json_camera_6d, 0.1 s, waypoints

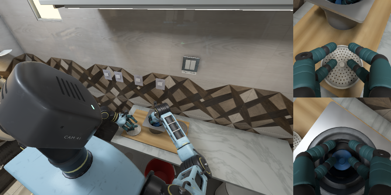R 64 149 918, -9 37 92, 96 -21 17, 22, tips 19 -19 131, 19 19 131, -19 19 131, -19 -20 131. L -85 185 912, 76 43 49, 11 65 -75, 19, tips 18 18 131, 19 -17 131, -19 -18 131, -19 18 131. Base. Camera 1660, -5 -75 -66
{"right": {"position": [0.064, 0.149, 0.918], "rotation": [-0.260, -0.904, 0.339, 0.962, -0.211, 0.173], "gripper": 0.022, "thumb": [0.019, -0.019, 0.131], "index": [0.019, 0.019, 0.131], "middle": [-0.019, 0.019, 0.131], "ring": [-0.019, -0.020, 0.131]}, "left": {"position": [-0.085, 0.185, 0.912], "rotation": [0.639, -0.626, -0.447, 0.115, 0.652, -0.749], "gripper": 0.019, "thumb": [0.018, 0.018, 0.131], "index": [0.019, -0.017, 0.131], "middle": [-0.019, -0.018, 0.131], "ring": [-0.019, 0.018, 0.131]}, "base": [0.000, 0.000, 0.000]}

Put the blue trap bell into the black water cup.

{"right": {"position": [0.064, 0.134, 0.905], "rotation": [-0.260, -0.907, 0.332, 0.962, -0.215, 0.168], "gripper": 0.022, "thumb": [0.019, -0.019, 0.131], "index": [0.019, 0.019, 0.131], "middle": [-0.019, 0.020, 0.131], "ring": [-0.019, -0.019, 0.132]}, "left": {"position": [-0.084, 0.193, 0.917], "rotation": [0.639, -0.626, -0.447, 0.115, 0.652, -0.749], "gripper": 0.019, "thumb": [0.019, 0.018, 0.131], "index": [0.019, -0.016, 0.130], "middle": [-0.019, -0.018, 0.132], "ring": [-0.019, 0.017, 0.131]}, "base": [0.000, 0.000, 0.000]}
